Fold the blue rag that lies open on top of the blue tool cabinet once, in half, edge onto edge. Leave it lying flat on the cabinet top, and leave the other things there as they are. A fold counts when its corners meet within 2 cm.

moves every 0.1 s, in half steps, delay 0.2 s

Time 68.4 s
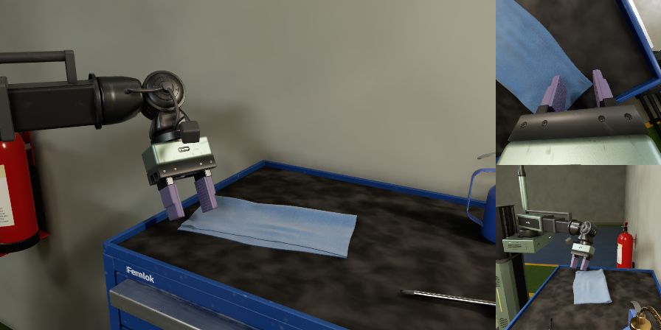C518 R479571411531584455417500444056e441530422

R487486498486500491500
R493492498
hold
hold
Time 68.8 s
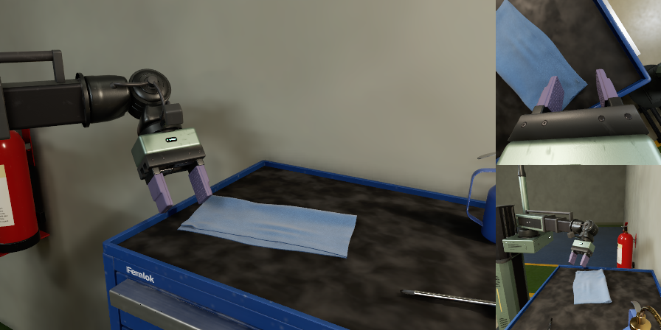C518 R477567410537576446417500444056e437530425

hold
R474488522492498494513
R450474543483494486526
R438468551479492484500
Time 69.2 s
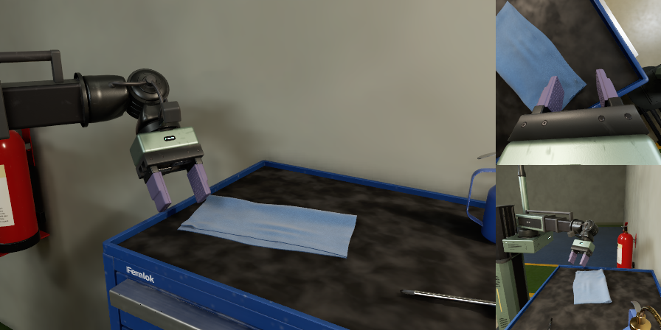C518 R475566412538574444418500443056e434530427

R441466548479494484533
R442466550479494484500
R445468547482494487500
R467480529489496491500
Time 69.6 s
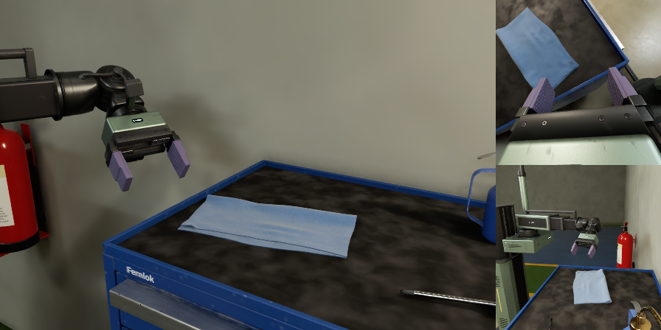C518 R462558424550559436421500439094e418530439

R491492508
hold
hold
hold
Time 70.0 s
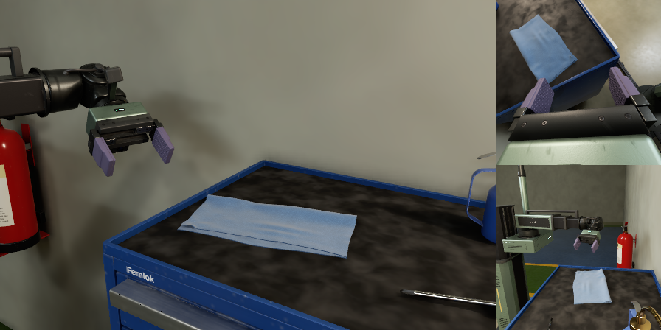C518 R458556427553553434422500437094e413530442

hold
hold
hold
hold
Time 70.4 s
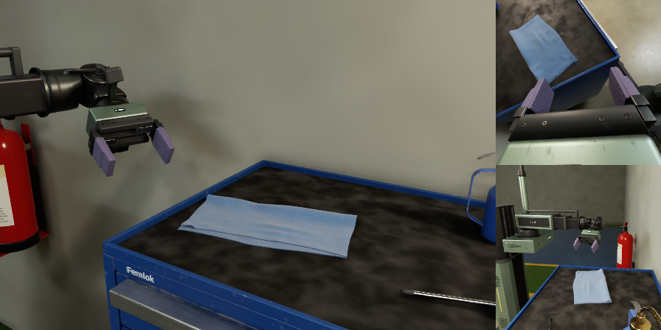C518 R457556427553553434422500437094e413530442

hold
hold
hold
hold
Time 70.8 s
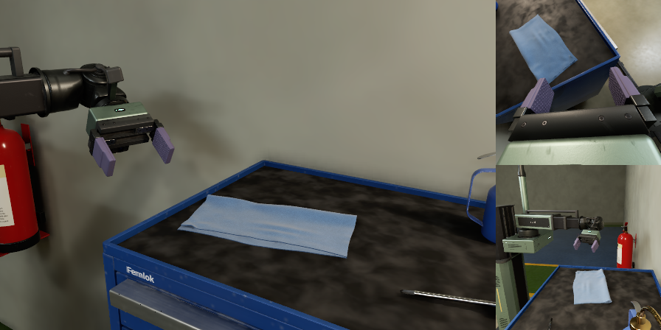C518 R457556427553553434422500437094e413530442

done
